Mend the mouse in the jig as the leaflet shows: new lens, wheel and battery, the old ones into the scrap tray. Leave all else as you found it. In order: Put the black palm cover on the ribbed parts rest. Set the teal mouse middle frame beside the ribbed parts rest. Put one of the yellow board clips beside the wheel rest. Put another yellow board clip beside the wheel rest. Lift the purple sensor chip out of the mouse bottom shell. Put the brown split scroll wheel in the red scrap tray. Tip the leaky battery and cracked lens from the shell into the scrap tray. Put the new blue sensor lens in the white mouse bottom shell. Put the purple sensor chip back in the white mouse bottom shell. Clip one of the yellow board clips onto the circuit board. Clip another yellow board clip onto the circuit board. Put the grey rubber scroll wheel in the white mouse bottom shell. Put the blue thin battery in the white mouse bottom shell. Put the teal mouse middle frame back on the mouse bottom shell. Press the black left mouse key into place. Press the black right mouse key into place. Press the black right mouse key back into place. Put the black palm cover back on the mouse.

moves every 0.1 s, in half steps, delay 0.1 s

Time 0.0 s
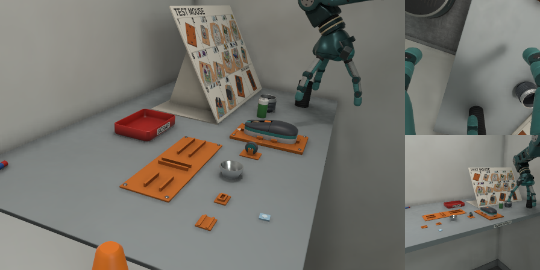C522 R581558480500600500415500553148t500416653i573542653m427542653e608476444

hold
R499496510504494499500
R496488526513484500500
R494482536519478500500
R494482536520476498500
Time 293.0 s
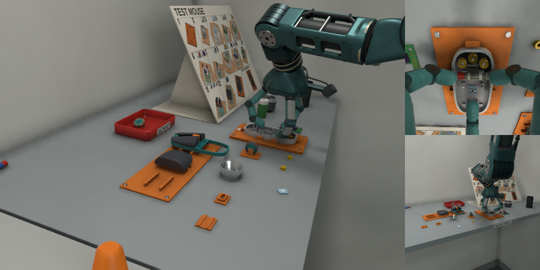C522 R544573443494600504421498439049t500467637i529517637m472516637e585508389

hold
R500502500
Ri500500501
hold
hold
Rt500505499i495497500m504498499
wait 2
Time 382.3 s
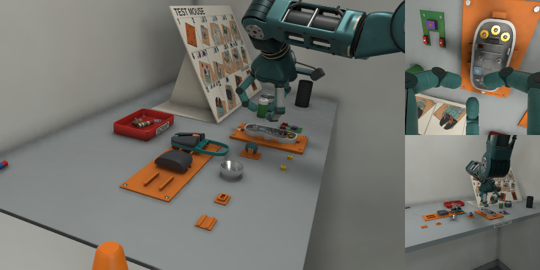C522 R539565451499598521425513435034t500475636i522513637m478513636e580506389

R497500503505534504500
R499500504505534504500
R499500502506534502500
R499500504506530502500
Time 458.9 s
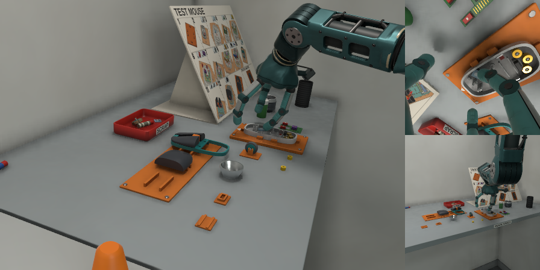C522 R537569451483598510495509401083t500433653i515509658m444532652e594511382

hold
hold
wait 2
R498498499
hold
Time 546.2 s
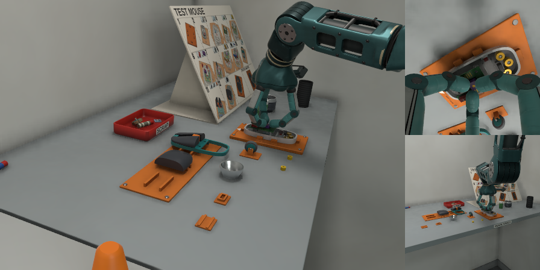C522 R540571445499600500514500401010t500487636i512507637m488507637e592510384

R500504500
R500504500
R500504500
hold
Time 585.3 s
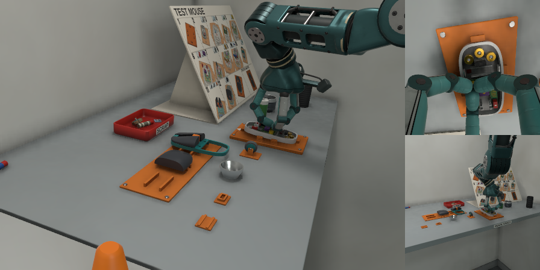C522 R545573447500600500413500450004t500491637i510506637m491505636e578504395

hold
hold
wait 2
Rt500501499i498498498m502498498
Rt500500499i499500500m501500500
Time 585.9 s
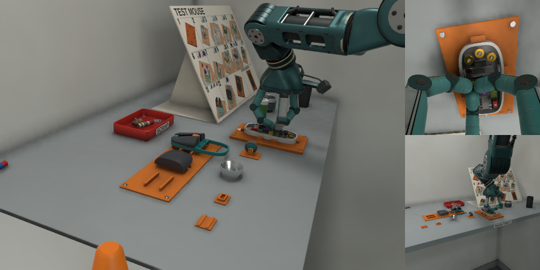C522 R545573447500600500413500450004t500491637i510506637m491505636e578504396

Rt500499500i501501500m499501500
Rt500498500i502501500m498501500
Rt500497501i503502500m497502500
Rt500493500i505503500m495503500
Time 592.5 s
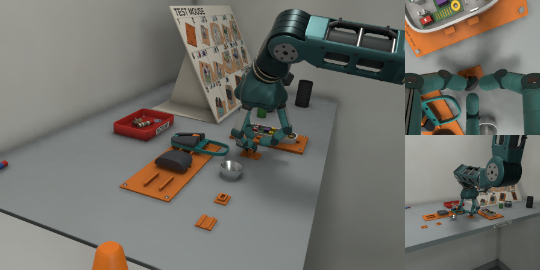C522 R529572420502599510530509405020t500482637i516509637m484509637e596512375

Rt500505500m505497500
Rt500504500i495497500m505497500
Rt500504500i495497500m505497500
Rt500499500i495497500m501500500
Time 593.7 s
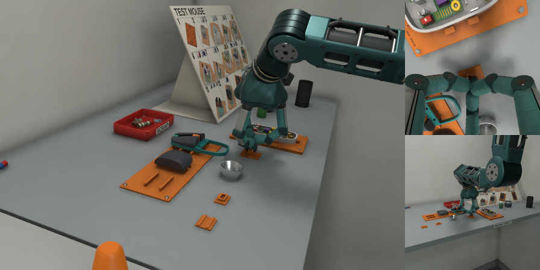C522 R529572420502599510530509405004t500488637i506503634m489506638e596512375

Ri499500500
hold
hold
hold
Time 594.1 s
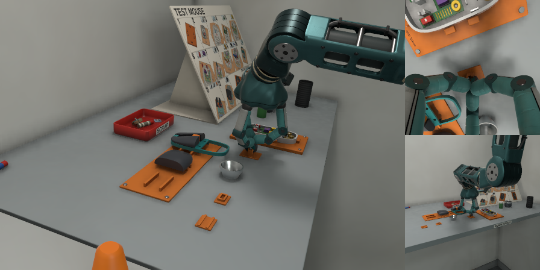C522 R529572420502599510530509405004t500488637i505503634m489506638e596512375

R500498500
R500496500
R500494500
R501492498
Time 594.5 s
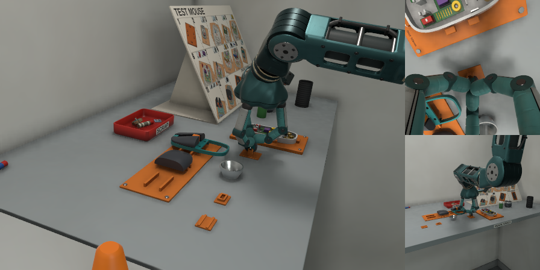C522 R529571420502599510530509405004t500488637i505503634m489506638e596512375

R501492498
R500494500
hold
hold
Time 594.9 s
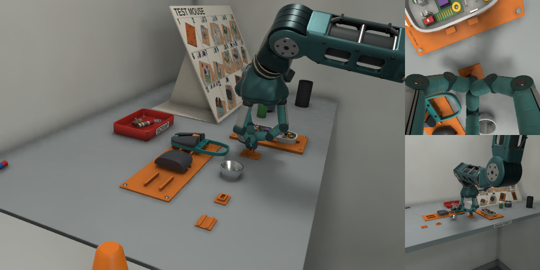C522 R529570419502599510530509405004t500488637i505503634m489506638e596512375

hold
hold
R501492503
R502482507
R504482514
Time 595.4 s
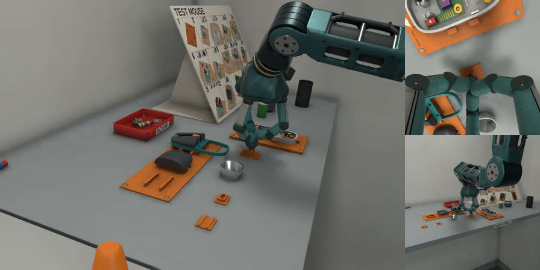C522 R529569420502599510530509405004t500488637i505503634m489506638e596512375

R503484518497504501500
R503486524497506501500
R503486528497506501500
R506488532497504501500
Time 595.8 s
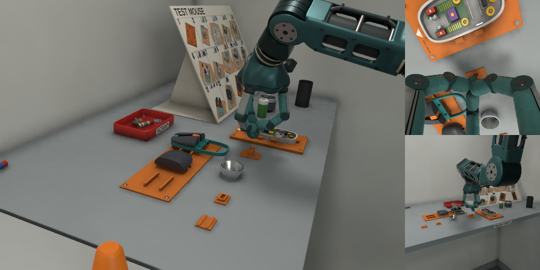C522 R530565424501600508527508404004t500488637i505503634m489506638e595511376

R508490532497504501500
R510494535497506501500
R509496537497506501500
R510498535498504499500
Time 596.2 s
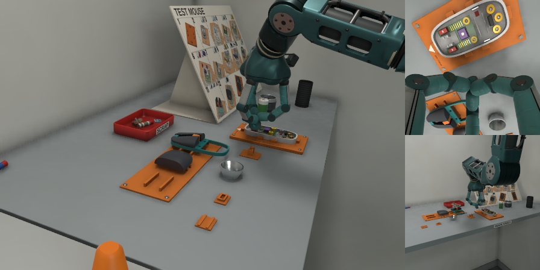C522 R532563432500600506524506403003t500488637i505503634m489506638e593511378

R508498534498504499500
R506500532497506501500
R507500530497506501500
R508502528497506501500
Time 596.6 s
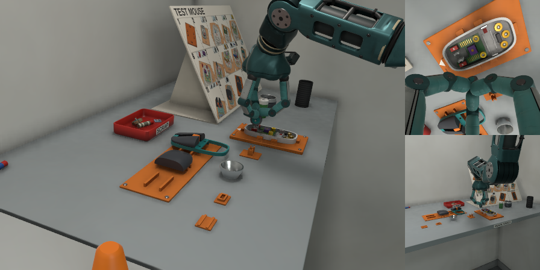C522 R533563439500600504520504402003t500488637i505503634m489506638e591510381

R506504527497506501500
R505506523497504501500
R504506520497504501500
R503506516497506501500
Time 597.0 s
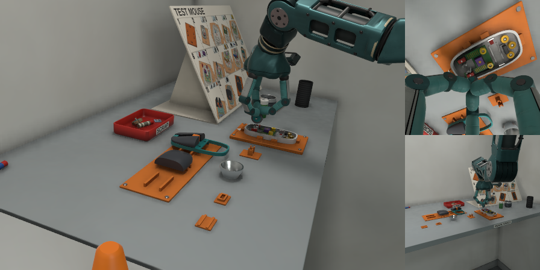C522 R535564444499600501516501401003t500488637i505503634m489506638e589510384

R502508513
R501510509498502499500
R500508506
hold
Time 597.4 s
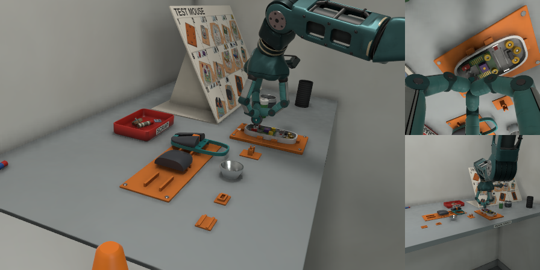C522 R535566447499600500514500401003t500488637i505503634m489506638e588509387

R500502500
hold
hold
hold
hold
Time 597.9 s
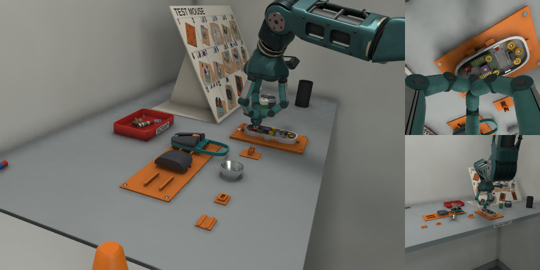C522 R535567447499600500514500401003t500488637i505503634m489506638e588509387

hold
R502502501
R503506499
R503508499
R501508498
R500508500
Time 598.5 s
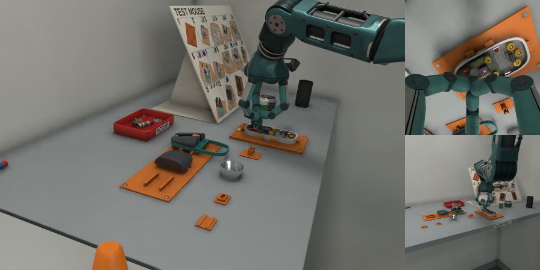C522 R535568447499600500514500401003t500488637i505503634m489506638e588509387

R498508499
hold
Rt500505496
hold
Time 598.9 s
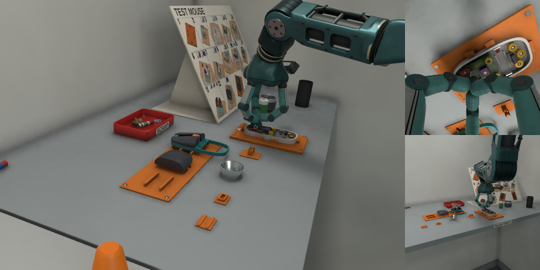C522 R535569447499600500514500401003t500488637i505503634m489506638e588509387

hold
hold
hold
hold
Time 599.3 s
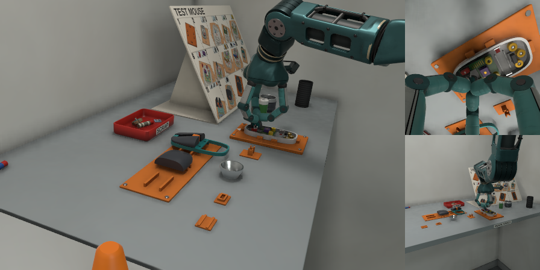C522 R535569447499600500514500401003t500488636i505503634m489506638e588509387

hold
R502502501
hold
R503502499
R500504500
hold
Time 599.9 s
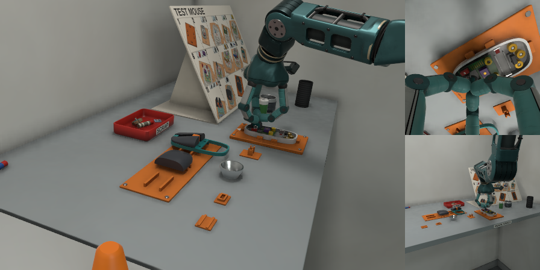C522 R535569447499600500514500401003t500488636i505503634m489506638e588509387

R499504502t500504498m506497496
hold
hold
hold
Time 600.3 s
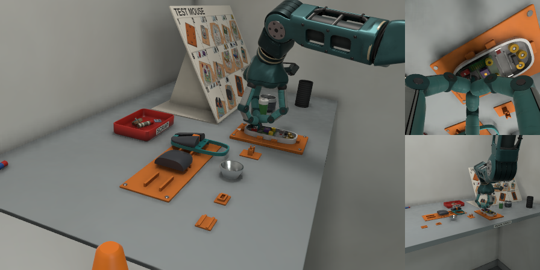C522 R535570447499600500514500401003t500488636i505503634m489506638e588509387

hold
hold
hold
hold
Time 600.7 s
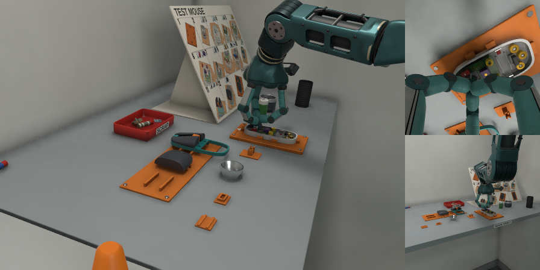C522 R535570447499600500514500401003t500488637i505503634m489506638e588509387

hold
R500502500
hold
R500504500
hold
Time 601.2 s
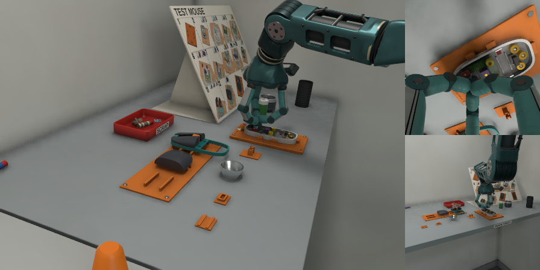C522 R535570447499600500514500401003t500488637i505503634m489506638e588509387

R501504498
R501504498
hold
hold
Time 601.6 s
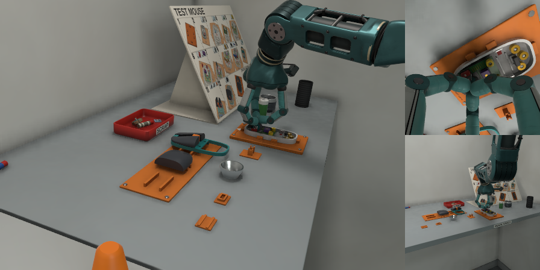C522 R535571447499600500514500401003t500488637i505503634m489506638e588509387

hold
hold
hold
hold
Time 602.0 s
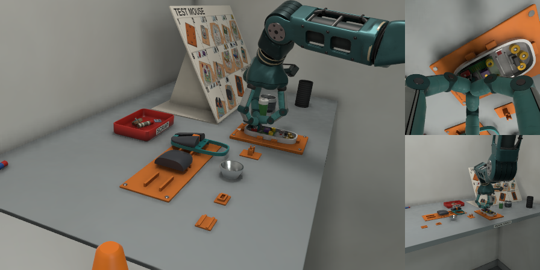C522 R535571447499600500514500401003t500489637i505503633m490506637e588509387

hold
R500504500i499500500m506498496
hold
R500506500
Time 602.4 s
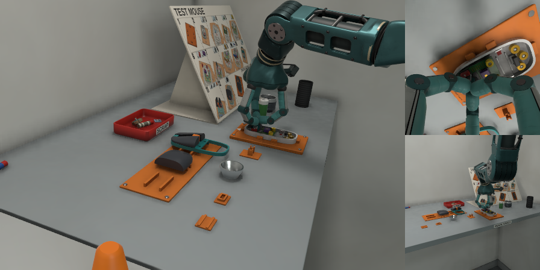C522 R535571447499600500514500401002t500489636i505503633m490506637e588509387

Rm506498497
Rm505498497
Rm505498497
Rm505498497
R503506499m505498497
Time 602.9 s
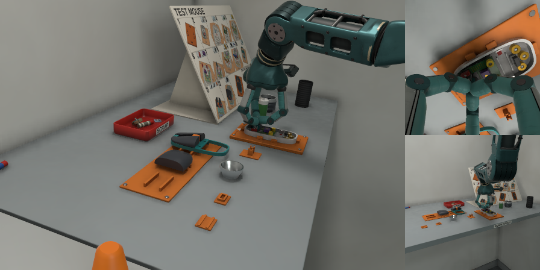C522 R535571447499600500514500401002t500489636i505503633m490505637e588509387

Rm505498497
Rm505498497
Rm505498497
R500502500m505499498
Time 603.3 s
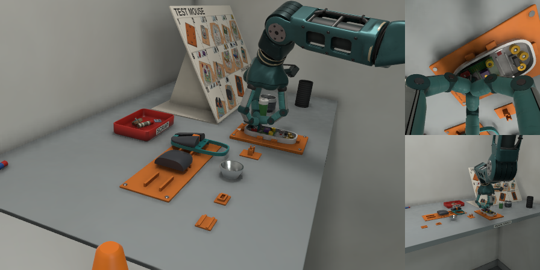C522 R535571447499600500514500401002t500489636i505503633m490505637e588509387

R500500500m505499498
R500500500m505499498
Rt500504498m505499497
Rm505499497
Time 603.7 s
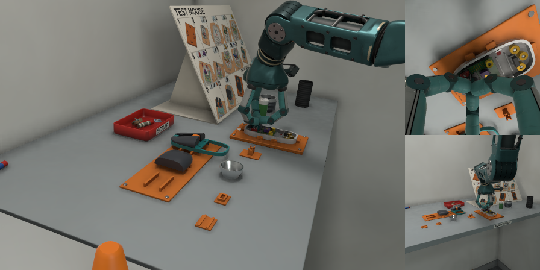C522 R535571447499600500514500401002t500489636i505503634m491505637e588509387

Rm505497496
hold
hold
Rt500502499m503498498
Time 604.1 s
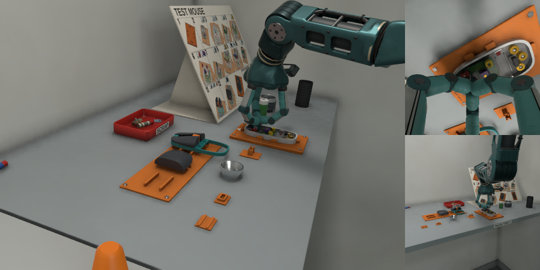C522 R535571447499600500514500401001t500490636i506503634m491505637e588509387

Rt500499500i499500500m500500501
Ri501500500m499501500
Rt500498500i502501500m498501500
Rt500498500i503502500m497501500
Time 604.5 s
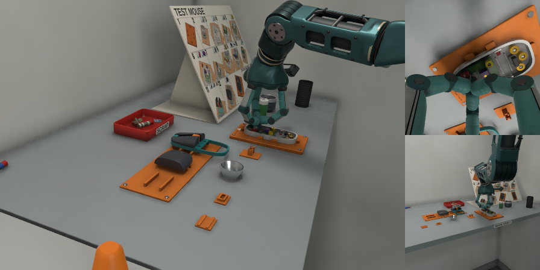C522 R535571447499600500514500401002t500489636i506503634m491505637e588509387

Rt500497500i503502500m497502500
Rt500493500i508505502m494504500
hold
Ri506504502
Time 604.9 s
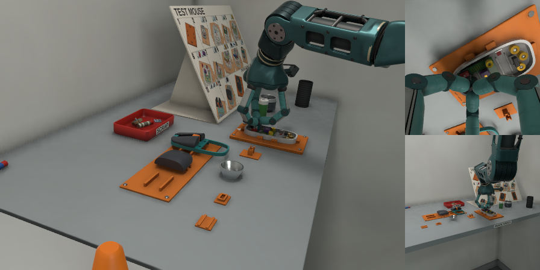C522 R535571447499600500514500401011t500485636i510506634m487508637e588509387

hold
Ri502501501m500500499
hold
hold
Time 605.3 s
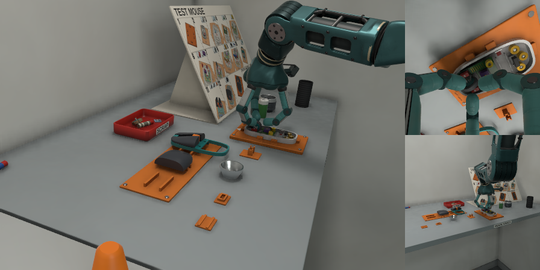C522 R535571447499600500514500401021t500481636i516509636m483510637e588509387

hold
hold
hold
hold
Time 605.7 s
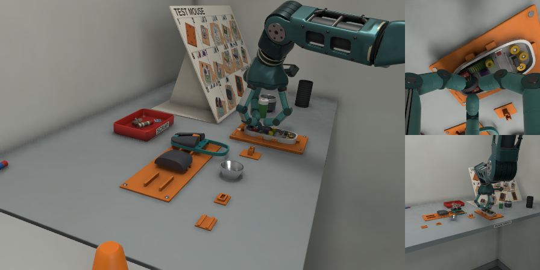C522 R535571447499600500514500401021t500481636i516509636m484509636e588509387

hold
hold
hold
hold
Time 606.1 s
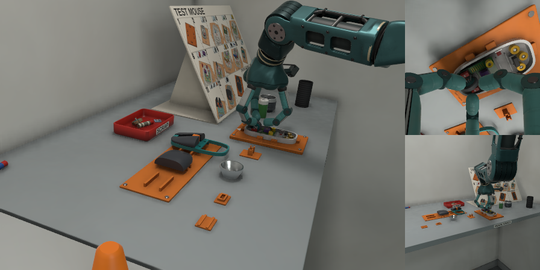C522 R535571447499600500514500401021t500481636i516509636m484509636e588509387

hold
hold
hold
hold
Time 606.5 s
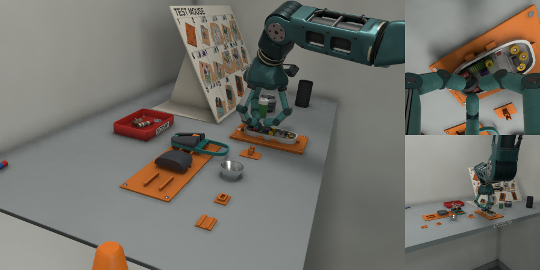C522 R535571447499600500514500401021t500481636i516509636m484509636e588509387

hold
R500496500t500497500i503502500m497502500
R500492500
R500488500
